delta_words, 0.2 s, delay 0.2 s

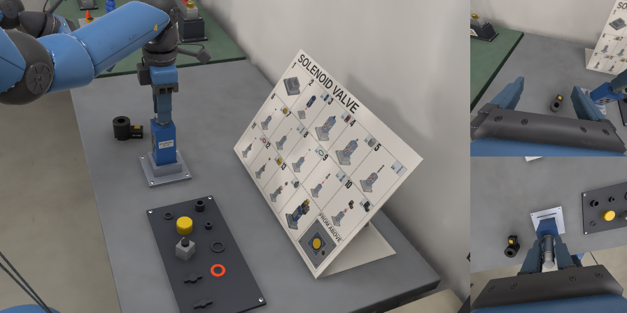R -120 543 808, 0 100 0, 35 0 -94, 28. L -279 492 960, 69 58 43, 48 8 -88, 94. Base. Camera 709, 4 63 77, 100 -7 0

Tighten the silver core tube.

R right 0 ccw 28 L right 0 B500500500
